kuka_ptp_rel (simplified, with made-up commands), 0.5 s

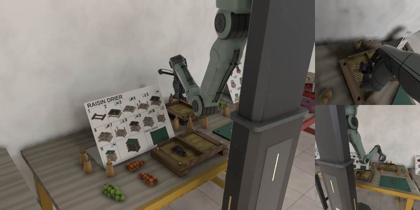R joints 12 17 98 -20 -92 32, 615 -164 117, -13 6 -99, 64 -76 -13, 20, tips 22 28 129, 23 82 130, 8 52 82, -13 50 73. Torso joints 679. Base. Camera -664 771 782, 78 -48 -41, -52 -85 1

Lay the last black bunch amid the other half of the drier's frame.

PTP_REL {A1 -0.03, A2 0.09, A3 -0.20, A4 -0.03, A5 0.06, A6 0.05}
GRIP(17.8)
SET_base({forward -113.2, left 1.3, turn_left -1.41})
